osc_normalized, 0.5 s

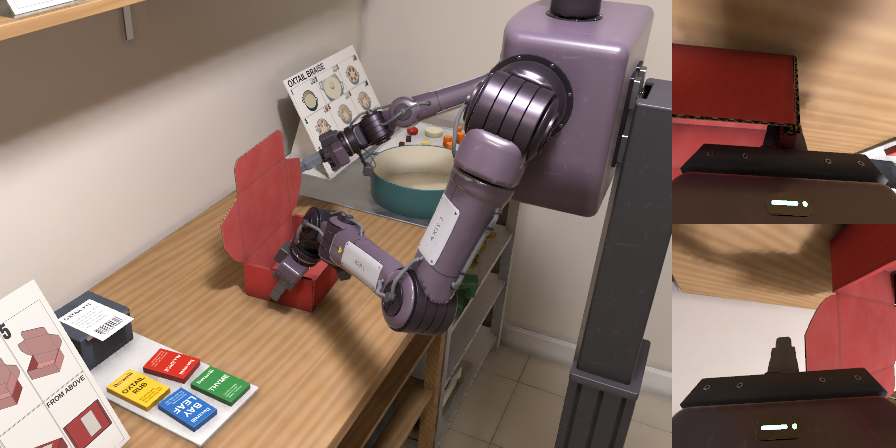R 664 -229 158, 73 51 -46, -57 82 0, 0. L 537 76 27, 49 4 -87, -8 100 0, 9. Base. Camera -134 1123 885, 40 -78 -49, -88 -47 2

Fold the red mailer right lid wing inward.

[-0.253, 0.298, 0.019, 0.000, 0.000, 0.000, 0.99, -0.006, -0.004, 0.004, 0.000, 0.000, 0.000, 0.87, -0.001, 0.000, -0.001]
